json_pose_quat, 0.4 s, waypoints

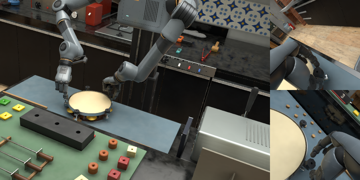R 508 -231 82, 3 1 -100, 97 25 3, 15, tips 9 24 123, 25 67 125, 6 44 65, -13 42 58. L 385 -32 75, -1 -2 -100, 48 88 -2, 16, tips 16 -23 124, 25 -69 125, 6 -44 66, -13 -42 59. Base. Camera 1590 374 815, -85 -20 -48, -30 94 14
{"right": {"position": [0.508, -0.231, 0.082], "rotation": [0.007, 0.614, 0.790, 0.012], "gripper": 0.015, "thumb": [0.009, 0.024, 0.123], "index": [0.025, 0.067, 0.125], "middle": [0.006, 0.044, 0.065], "ring": [-0.013, 0.042, 0.058]}, "left": {"position": [0.385, -0.032, 0.075], "rotation": [0.002, -0.246, -0.969, 0.011], "gripper": 0.016, "thumb": [0.016, -0.023, 0.124], "index": [0.025, -0.069, 0.125], "middle": [0.006, -0.044, 0.066], "ring": [-0.013, -0.042, 0.059]}, "base": [0.000, 0.000, 0.000]}

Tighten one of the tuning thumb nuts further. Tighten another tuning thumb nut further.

{"right": {"position": [0.527, -0.206, 0.096], "rotation": [0.002, 0.513, 0.858, 0.014], "gripper": 0.020, "thumb": [0.016, 0.021, 0.123], "index": [0.025, 0.071, 0.125], "middle": [0.006, 0.044, 0.073], "ring": [-0.013, 0.040, 0.066]}, "left": {"position": [0.385, -0.030, 0.073], "rotation": [-0.001, -0.094, -0.995, 0.013], "gripper": 0.017, "thumb": [0.017, -0.023, 0.124], "index": [0.026, -0.071, 0.125], "middle": [0.006, -0.044, 0.074], "ring": [-0.013, -0.040, 0.066]}, "base": [0.000, 0.000, 0.001]}
